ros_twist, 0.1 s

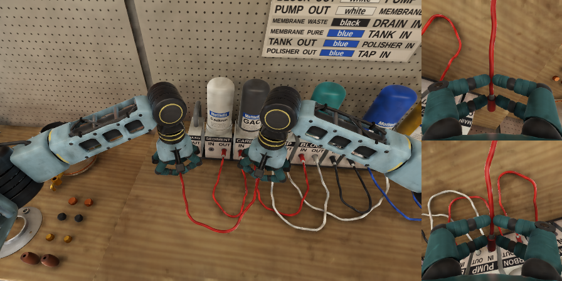R 443 -135 127, 2 -1 -100, 43 90 0, 2, tips 19 -9 109, 19 10 109, -19 13 109, -19 -13 109. L 462 87 125, 2 1 -100, -29 96 0, 2, tips 19 8 109, 19 -10 109, -19 -13 108, -19 13 108. Base. Head 0 45. Camera 136 0 567, 71 0 -71, 0 -100 0

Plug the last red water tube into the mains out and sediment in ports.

right_twist: {linear: {x: 0.051, y: 0.001, z: -0.019}, angular: {x: 0.00, y: -0.01, z: 0.26}}
right_gripper: {position: 0.000}
right_thumb: {thumb_x: 0.000, thumb_y: 0.000, thumb_z: 0.000}
right_index: {index_x: 0.000, index_y: 0.000, index_z: 0.000}
right_middle: {middle_x: 0.000, middle_y: 0.000, middle_z: 0.000}
right_ring: {ring_x: 0.000, ring_y: 0.000, ring_z: 0.000}
left_twist: {linear: {x: 0.072, y: -0.036, z: -0.034}, angular: {x: 0.02, y: 0.00, z: -0.46}}
left_gripper: {position: 0.000}
left_thumb: {thumb_x: 0.000, thumb_y: 0.000, thumb_z: 0.000}
left_index: {index_x: 0.000, index_y: 0.000, index_z: 0.000}
left_middle: {middle_x: 0.000, middle_y: 0.000, middle_z: 0.000}
left_ring: {ring_x: 0.000, ring_y: 0.000, ring_z: 0.000}
cmd_vel: {linear: {x: 0.000, y: 0.000}, angular: {z: 0.00}}
head: {pan: 0.00, tilt: 0.00}
